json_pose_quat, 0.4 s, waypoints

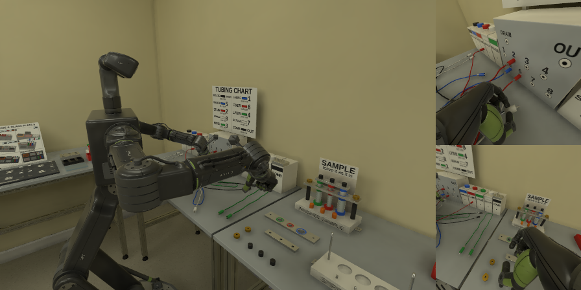R 424 -380 1070, -11 43 -90, 97 26 0, 17, tips 17 25 106, 17 69 108, 7 44 74, -10 41 66, -21 39 60. L 543 274 907, 43 -13 -89, -10 -99 10, 2, tips 18 -34 106, 19 -57 108, 7 -45 63, -10 -43 56, -22 -42 51. Base. Camera 26 -1007 1445, 38 88 -28, 92 -40 -1
{"right": {"position": [0.424, -0.380, 1.070], "rotation": [0.180, -0.594, -0.772, -0.139], "gripper": 0.017, "thumb": [0.017, 0.025, 0.106], "index": [0.017, 0.069, 0.108], "middle": [0.007, 0.044, 0.074], "ring": [-0.010, 0.041, 0.066], "little": [-0.021, 0.039, 0.060]}, "left": {"position": [0.543, 0.274, 0.907], "rotation": [0.059, 0.973, -0.037, 0.222], "gripper": 0.002, "thumb": [0.018, -0.034, 0.106], "index": [0.019, -0.057, 0.108], "middle": [0.007, -0.045, 0.063], "ring": [-0.010, -0.043, 0.056], "little": [-0.022, -0.042, 0.051]}, "base": [0.000, 0.000, 0.000]}

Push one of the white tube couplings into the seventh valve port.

{"right": {"position": [0.424, -0.380, 1.069], "thumb": [0.017, 0.024, 0.107], "index": [0.017, 0.070, 0.107], "ring": [-0.010, 0.041, 0.065]}, "left": {"position": [0.572, 0.299, 0.892], "rotation": [0.012, 0.966, 0.123, 0.226], "gripper": 0.000, "thumb": [0.018, -0.042, 0.102], "index": [0.020, -0.048, 0.102], "ring": [-0.010, -0.044, 0.055], "little": [-0.021, -0.041, 0.051]}}
